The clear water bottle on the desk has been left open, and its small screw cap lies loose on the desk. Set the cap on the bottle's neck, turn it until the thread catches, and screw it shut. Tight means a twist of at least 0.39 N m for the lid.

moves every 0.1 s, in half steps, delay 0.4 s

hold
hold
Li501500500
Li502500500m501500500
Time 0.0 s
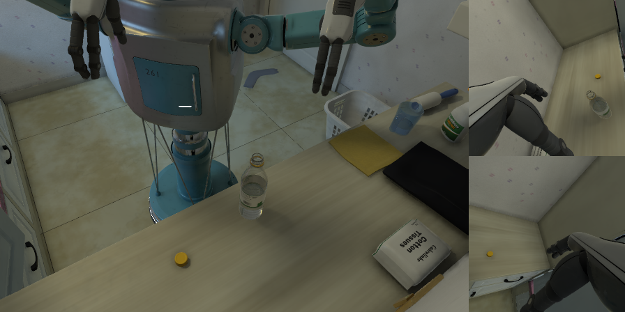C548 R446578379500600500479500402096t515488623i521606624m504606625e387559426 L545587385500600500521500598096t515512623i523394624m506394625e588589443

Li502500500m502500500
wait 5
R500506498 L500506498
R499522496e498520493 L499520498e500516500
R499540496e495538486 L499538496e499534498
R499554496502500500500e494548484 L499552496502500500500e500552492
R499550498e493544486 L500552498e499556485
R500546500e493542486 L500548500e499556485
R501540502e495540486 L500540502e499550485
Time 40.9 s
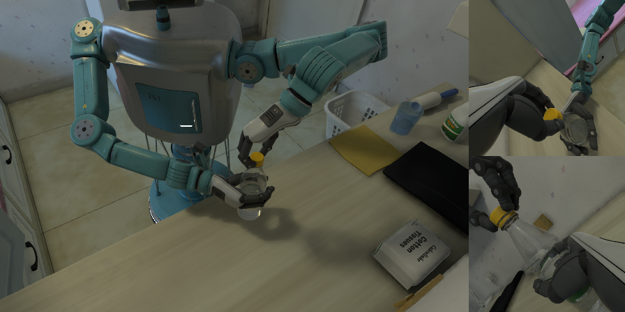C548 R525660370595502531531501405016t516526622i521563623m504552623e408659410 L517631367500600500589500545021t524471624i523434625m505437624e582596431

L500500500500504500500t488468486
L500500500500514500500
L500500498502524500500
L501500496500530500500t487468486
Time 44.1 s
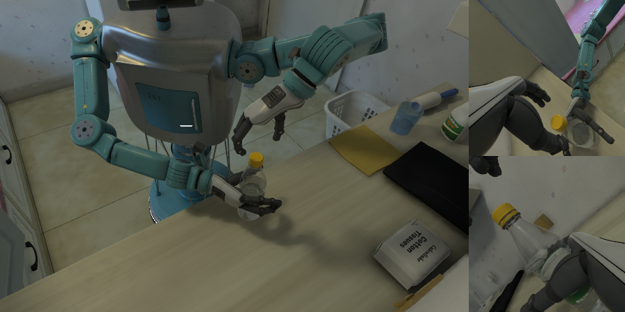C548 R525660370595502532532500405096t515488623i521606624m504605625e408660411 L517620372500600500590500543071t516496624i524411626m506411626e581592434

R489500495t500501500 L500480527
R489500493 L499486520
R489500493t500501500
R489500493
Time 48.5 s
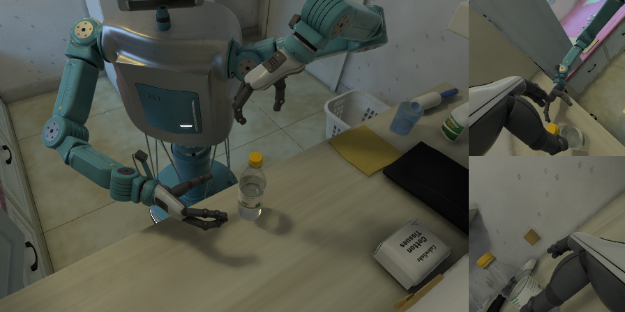C548 R493656359595502532532500405096t515488623i521606624m504606625e386665413 L516611382500600500590500543070t515496624i524411626m506411625e582592438

hold
hold
hold
hold
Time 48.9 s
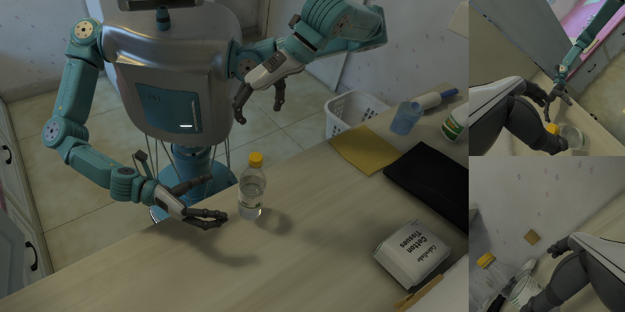C548 R493656359595502532532500405096t515488623i521606624m504606625e386665413 L516611382500600500590500543070t515496624i524411626m506411625e582592438

hold
hold
hold
hold
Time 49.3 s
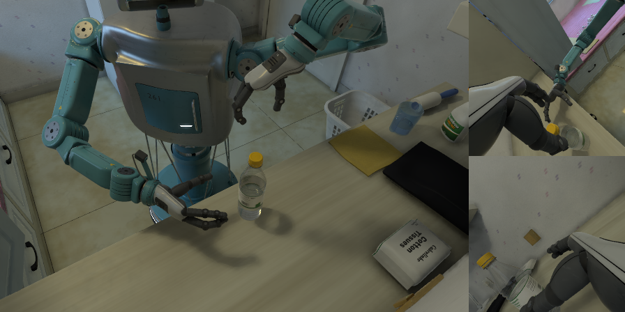C548 R493656359595502532532500405096t515488623i521606624m504606625e386665413 L516611382500600500590500543070t515496624i524411626m506411625e582592438

hold
hold
hold
hold
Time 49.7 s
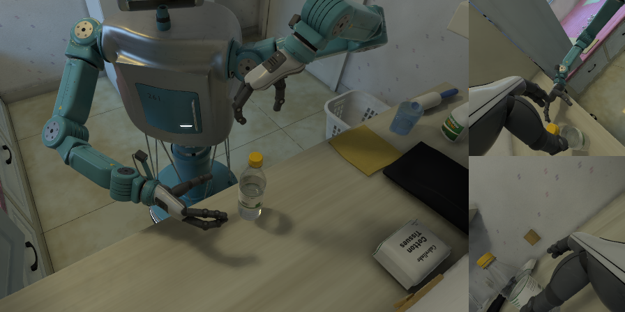C548 R493656359595502532532500405096t515488623i521606624m504606625e386665413 L516611382500600500590500543070t515496624i524411626m506411625e582592438

hold
hold
hold
hold
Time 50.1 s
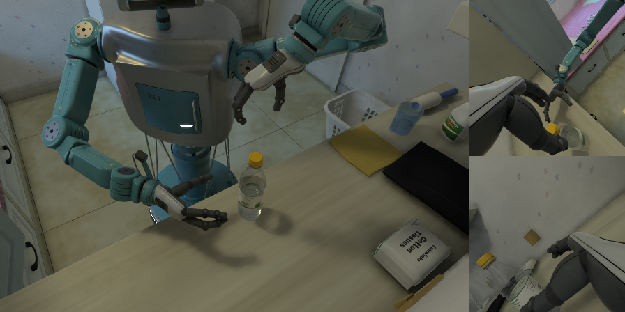C548 R493656359595502532532500405096t515488623i521606624m504606625e386665413 L516611382500600500590500543070t515496624i524411626m506411625e582592438

hold
hold
hold
hold
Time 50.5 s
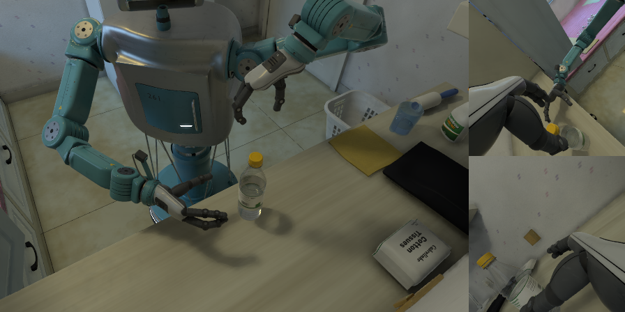C548 R493656359595502532532500405096t515488623i521606624m504606625e386665413 L516611382500600500590500543070t515496624i524411626m506411625e582592438

hold
hold
hold
hold
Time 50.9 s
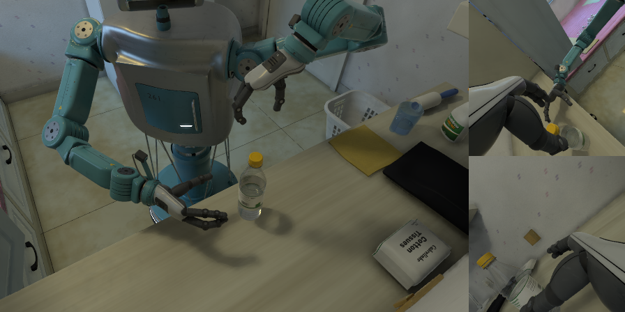C548 R493656359595502532532500405096t515488623i521606624m504606625e386665413 L516611382500600500590500543070t515496624i524411626m506411625e582592438

hold
hold
hold
hold
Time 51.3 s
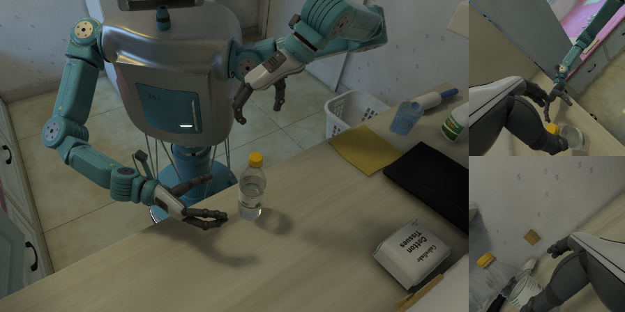C548 R493656359595502532532500405096t515488623i521606624m504606625e386665413 L516611382500600500590500543070t515496624i524411626m506411625e582592438

hold
hold
hold
hold
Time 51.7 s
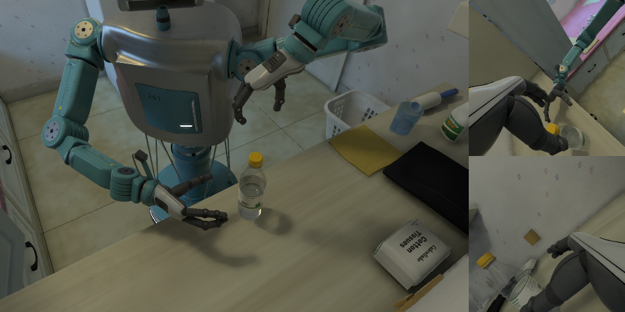C548 R493656359595502532532500405096t515488623i521606624m504606625e386665413 L516611382500600500590500543070t515496624i524411626m506411625e582592438

hold
hold
hold
hold
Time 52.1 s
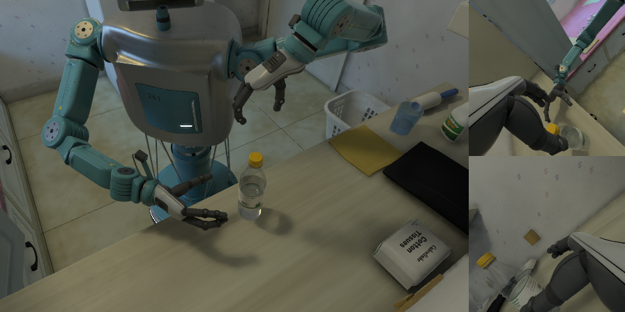C548 R493656359595502532532500405096t515488623i521606624m504606625e386665413 L516611382500600500590500543070t515496624i524411626m506411625e582592438

hold
hold
hold
hold
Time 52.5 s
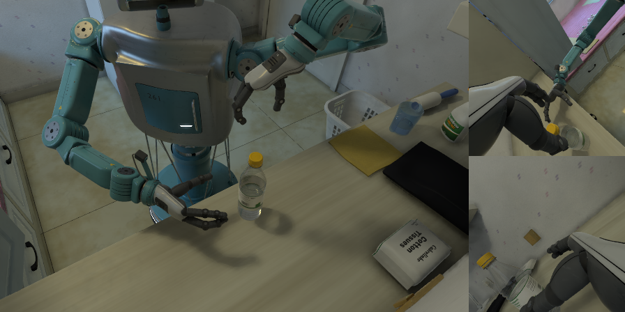C548 R493656359595502532532500405096t515488623i521606624m504606625e386665413 L516611382500600500590500543070t515496624i524411626m506411625e582592438

done
